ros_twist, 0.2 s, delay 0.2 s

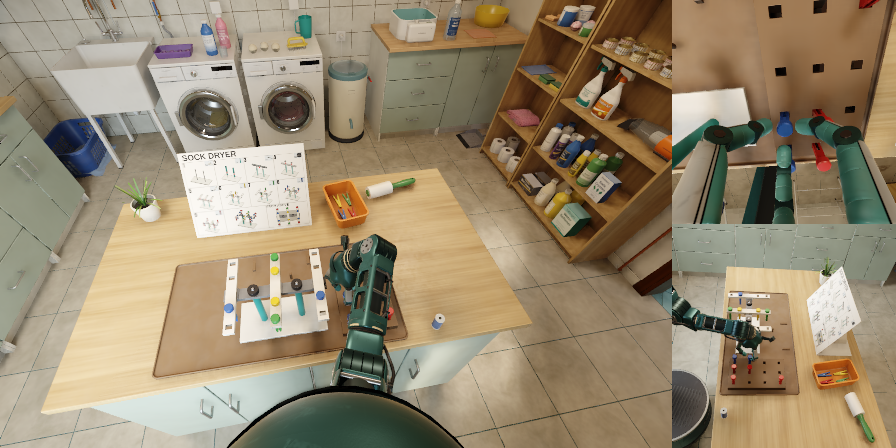R 536 11 955, 1 0 -100, -37 -93 0, 32, tips 0 -25 153, 21 12 152, -21 12 152. Base. Head 5 49. Camera 108 7 1735, 66 5 -75, 8 -100 0

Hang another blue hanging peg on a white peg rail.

twist: {linear: {x: 0.004, y: 0.004, z: -0.015}, angular: {x: 0.00, y: 0.00, z: 0.00}}
gripper: {position: 0.017}
thumb: {thumb_x: 0.000, thumb_y: 0.010, thumb_z: 0.000}
index: {index_x: -0.031, index_y: -0.021, index_z: 0.000}
middle: {middle_x: 0.031, middle_y: -0.021, middle_z: 0.000}
cmd_vel: {linear: {x: 0.000, y: 0.000}, angular: {z: 0.00}}
head: {pan: 0.00, tilt: 0.00}
